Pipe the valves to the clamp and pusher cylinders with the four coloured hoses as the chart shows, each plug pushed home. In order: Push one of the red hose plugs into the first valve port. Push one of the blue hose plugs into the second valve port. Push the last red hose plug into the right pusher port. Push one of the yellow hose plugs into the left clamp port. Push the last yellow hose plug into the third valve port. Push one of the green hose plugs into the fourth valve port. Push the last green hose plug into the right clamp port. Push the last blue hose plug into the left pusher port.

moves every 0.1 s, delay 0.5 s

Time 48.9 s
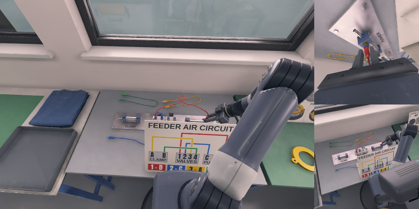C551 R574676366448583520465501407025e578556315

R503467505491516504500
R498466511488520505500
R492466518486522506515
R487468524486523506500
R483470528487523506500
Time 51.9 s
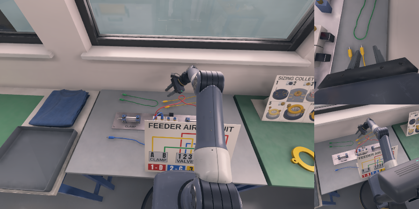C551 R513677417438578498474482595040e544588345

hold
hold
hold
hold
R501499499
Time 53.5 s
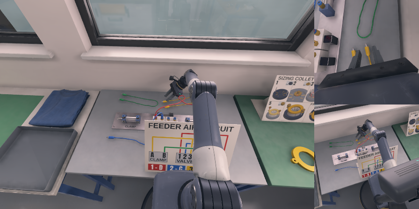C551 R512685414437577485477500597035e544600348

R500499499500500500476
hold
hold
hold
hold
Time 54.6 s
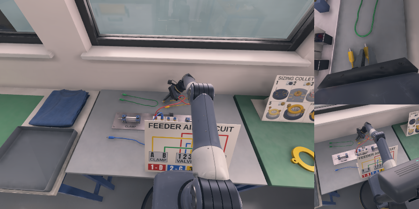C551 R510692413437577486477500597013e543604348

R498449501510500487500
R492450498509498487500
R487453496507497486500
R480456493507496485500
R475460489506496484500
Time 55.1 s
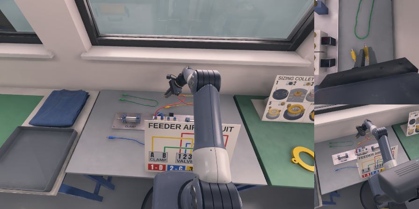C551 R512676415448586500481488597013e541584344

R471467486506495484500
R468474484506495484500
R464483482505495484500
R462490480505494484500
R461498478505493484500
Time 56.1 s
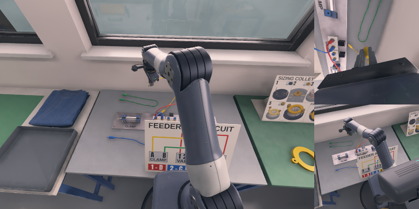C551 R485640404500597523455480587013e516550319

R468522473506493485500
R470524474506493485500
R473525475507493486500
R475526476508493486500
R480526478508493486500
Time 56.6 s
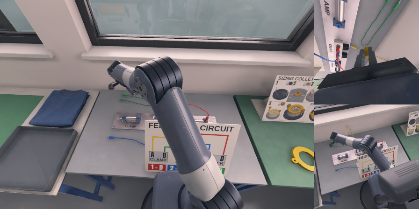C551 R465646392522592533442486580013e498553312

R484526482508493487500
R489521487507494490500
R494513492505496493500
R498506497502498496500
hold
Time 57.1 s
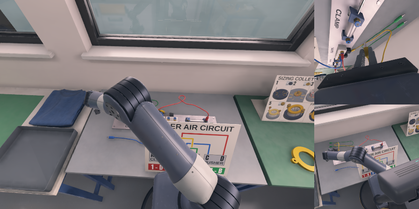C551 R449660378541578548429494570013e479565306

hold
hold
hold
hold
hold
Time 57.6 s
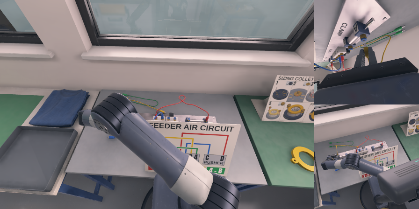C551 R443670372548564560422500563013e469576303

R502499499
hold
hold
hold
R501501499502500499500
R500502498504500498500
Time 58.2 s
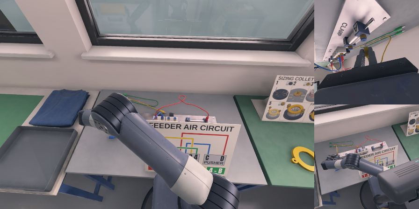C551 R443670372548564560422500563013e469576303

R500503498
R500504499
R501505499
R501505499
R501503499
R501502500
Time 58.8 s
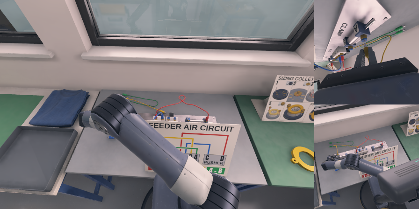C551 R443670372549563561422500563013e468577302

hold
hold
R502506500499500500500
R502511500
R503512501499500501500
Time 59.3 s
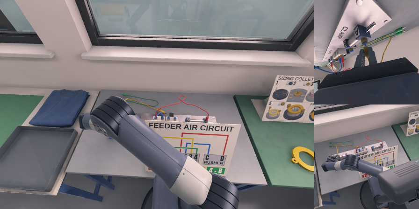C551 R443673372549561562422499563013e467578303

R503510501
R503510501498500501500
R503509501
R502502500500500500500
R502498500501500499500
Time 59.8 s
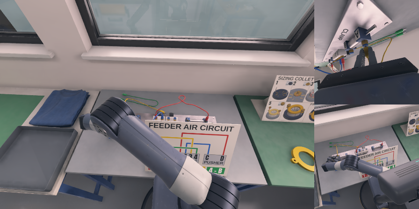C551 R443675372549561562422499563013e467580303

hold
hold
R502498500501500499511
hold
R501498499500500500500
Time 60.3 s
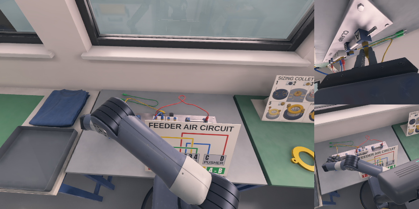C551 R443676372549562562422499563013e466581303

R501499499
R500498498
R496492494
R492484490499499501500
R493477490493495500500
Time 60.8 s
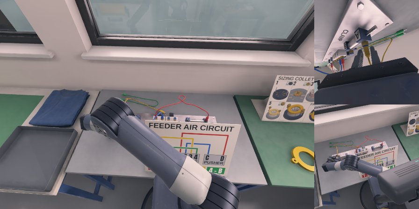C551 R443675372550561562422500563024e466581303

R498474493486491498500
R506473500482488497500
R515475505479485497515
R523478508478484498500
R529479510479484497500
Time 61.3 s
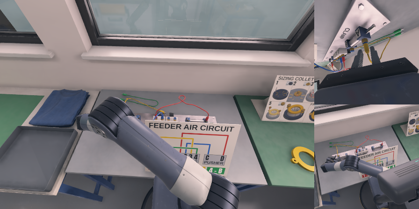C551 R441671369548563561421501561024e467578301

R533482511479484497500
R536484512479483497500
R539487513479483497500
R540492512480483498500
R540498512480482498500
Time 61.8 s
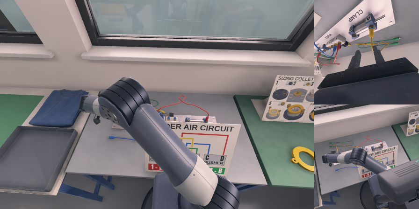C551 R447657371538580546409523534039e478561302

R540503511480481498500
R537512511480482497500
R535520510481482497500
R531528510481481497500
R528533510481481497500
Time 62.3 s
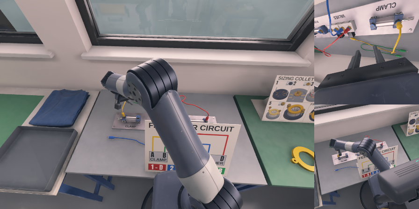C551 R465651377532591526406534496039e495552308

R524534511480482496500
R523532513481482495500
R522527512481482494500
R521521509481483492500
R520517506482484490500
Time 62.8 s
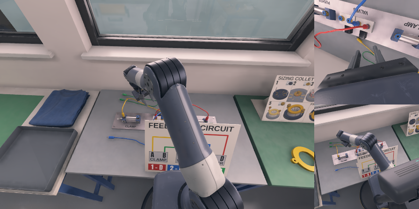C551 R486662385533594500419528448039e502559320

R519515503483485490500
R514512500486488491500
R509508499490492493500
R504503499
R502501499499499499500
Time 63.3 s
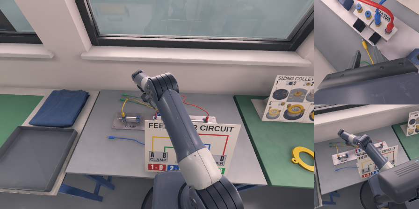C551 R497676390546587480442512420039e502583335

hold
hold
hold
R502502498501499500486
R502507498501498500484
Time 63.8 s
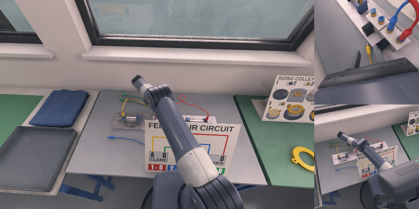C551 R504682391562573472459500409039e500600339

R502513498500498500500
R502517499500498500500
R504517499
R505513499
R508508499
R509502499
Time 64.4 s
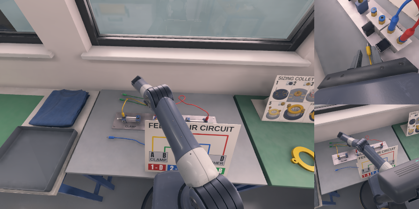C551 R504684391563573473460501408026e499600339

R507499499
hold
hold
R501499499500500500477
hold
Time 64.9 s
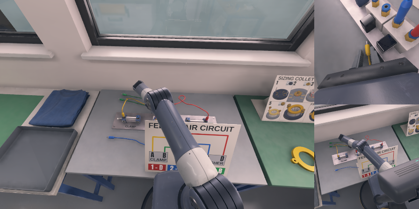C551 R506692391563573474462500408023e500605340

hold
hold
hold
hold
R500490502501499506500
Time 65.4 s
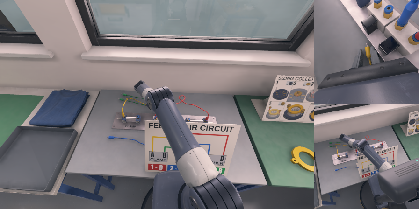C551 R508692391563573474462501408023e501604340

R501479504502497512500
R503466504502495519500
R505458501503494524500
R508455494503494526500
R510456487503494526500
R513458481505495526500
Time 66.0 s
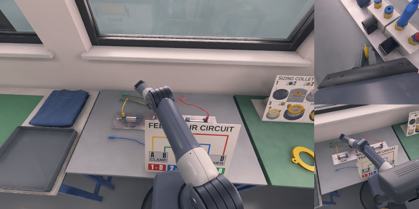C551 R508691391561575475463500407014e502601340

R514461477506496526500
R515467476506497526500
R515476477507497526500
R513486478508499526500
R509496481508501525500
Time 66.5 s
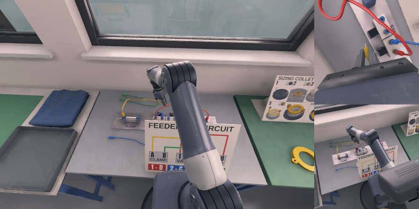C551 R510669390526595484476491403014e516566332

R505507484508502526500
R502517486508504525500
R497525487508506525500
R493529486507506523500
R490525489505505518500
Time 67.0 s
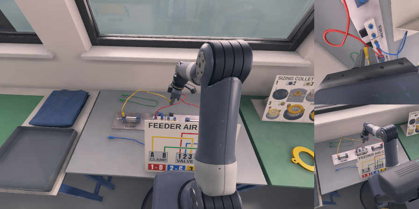C551 R518654379478598498485494401014e535543314

R488517493504504512500
R492508496502502506500
hold
hold
hold
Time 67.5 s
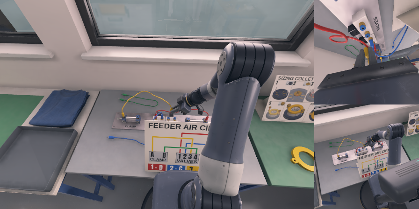C551 R518665371437576514479500402014e548547319

hold
hold
hold
R499500499
hold
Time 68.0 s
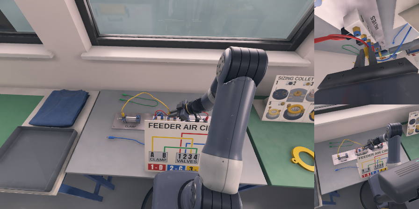C551 R515670369429568518475500403014e550552323

hold
hold
R499502499
R499505499
R500505499
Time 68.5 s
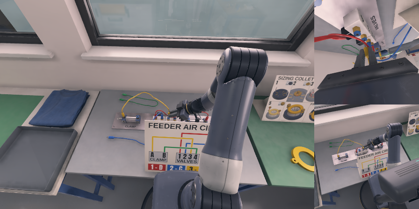C551 R515670369429568518475500403014e550552323

R500505499
R500505499500500499500
R500506499
hold
R499502499
R499501499
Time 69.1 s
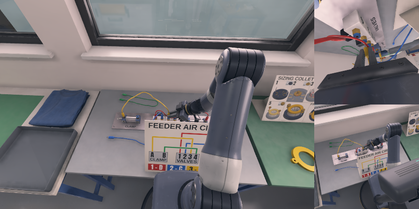C551 R514672369429568518475500403014e550553324

hold
R499502499
R499506499
R498511499499500499500
R498511499
R498511499
hold
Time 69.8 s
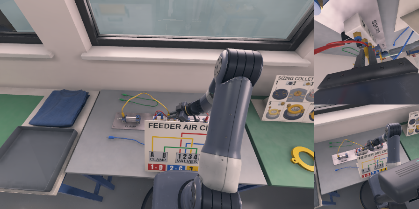C551 R515674369430569518475501403014e550555326

hold
R498504499
R499501499500500500500
R499500499
hold
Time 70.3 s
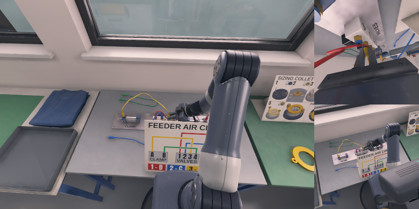C551 R514676369430569518475500403014e550557328

hold
hold
hold
R499499499500500501510
R499499499500500501505
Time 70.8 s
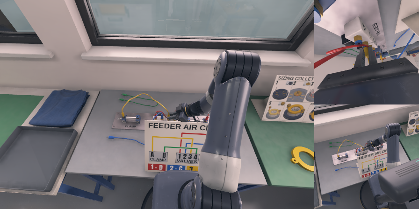C551 R515676369430569518475500403014e550556327

hold
R500497499
R500495499
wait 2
R500499499500500500481
hold
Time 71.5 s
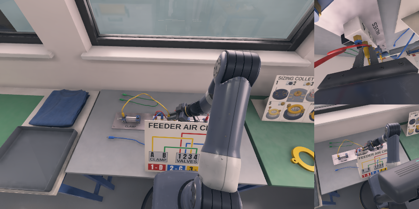C551 R514676369429568518475500403019e551556327

hold
hold
hold
hold
R499502499
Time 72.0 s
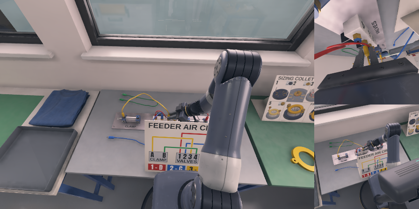C551 R514675368429568518475500403016e550555326

R498505499500500499500
R498506499
R498507499
R498507499499500499500
R498506499
R499503498499500500500
R499499498500500501500
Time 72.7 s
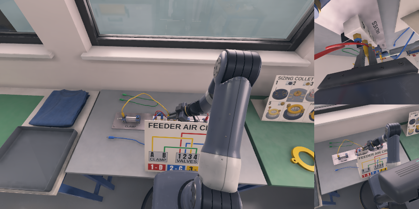C551 R514675369430569519475501403014e550556327

hold
hold
R500499499500500500500
hold
hold
hold
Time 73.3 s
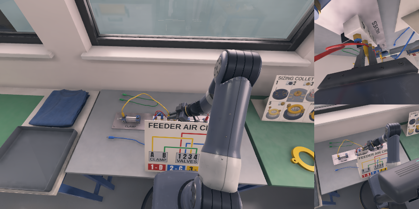C551 R514675369429568519474500403014e550556326

R500499499500500500511
hold
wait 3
R505492497
R511483495500501501500
R513474497495505503500
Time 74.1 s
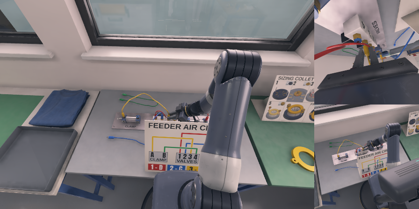C551 R514675369429568519474500403023e550555326

R511469501489511504500
R505467507484515505500
R498468511481517506515
R494470516479518506500
R492471518479519506500
R490472521480519506500
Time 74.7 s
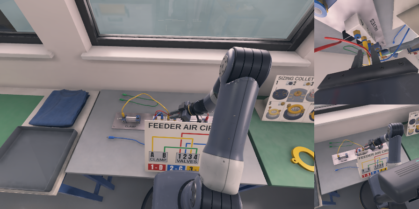C551 R517670368429568520473499404025e552551322

R488473524480519506500
R486475525480518506500
R485477526480518506500
R485479528479519506500
R485481529480519506500
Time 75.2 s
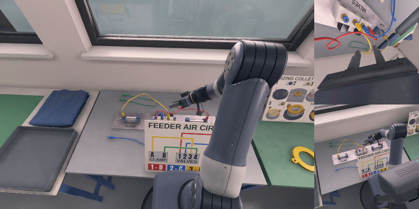C551 R517651375429567519445462426040e549543314

R484482530480519506500
R484482529480519506500
R487486524484516505500
R491490516489511504500
R495494508494506502500
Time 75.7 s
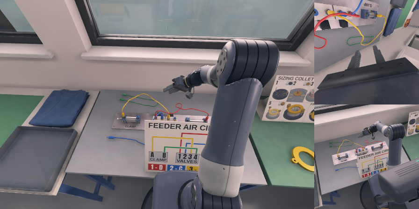C551 R509638389428567518431434470040e544543314

hold
hold
hold
hold
hold
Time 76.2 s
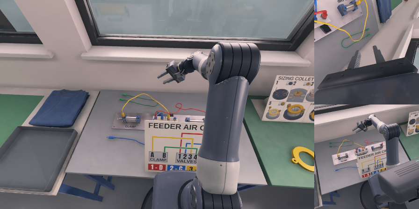C551 R502630403428567519434426511040e541547319

R501499499
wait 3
B500506500
B501518500
B501533500
R497500499 B502545500
B502554501
B502558501
